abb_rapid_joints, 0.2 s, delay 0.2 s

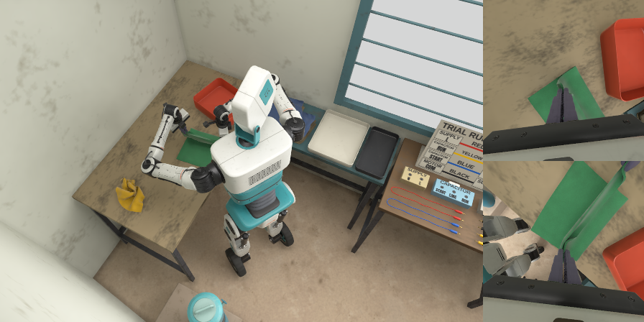R joints 88 18 -93 113 84 -88 29, 356 -17 937, 4 0 -100, 91 -41 4, 5. L joints 65 33 -61 92 68 -91 -115, 540 137 938, 16 -18 -97, 23 -95 21, 3. Torso joints 399. Base. Camera -698 445 2596, 46 -24 -85, -53 -85 -4
T_ROB_R: MoveAbsJ [88.0,17.7,-93.3,112.6,84.2,-87.7,29.5], vmax, fine, tool0;
T_ROB_R: g_MoveTo 4.6;
T_ROB_L: MoveAbsJ [65.1,33.3,-60.7,92.0,68.5,-90.7,-115.4], vmax, fine, tool0;
T_ROB_L: g_MoveTo 2.9;
Set_torso [399.2];
Set_base [0.0,0.0,0.0];

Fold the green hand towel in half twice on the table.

T_ROB_R: MoveAbsJ [83.4,10.2,-98.5,112.0,77.0,-84.9,27.7], vmax, fine, tool0;
T_ROB_R: g_MoveTo 3.7;
T_ROB_L: MoveAbsJ [61.3,37.4,-62.9,91.6,70.4,-89.8,-128.5], vmax, fine, tool0;
T_ROB_L: g_MoveTo 0.0;
Set_base [-0.1,0.0,0.0];
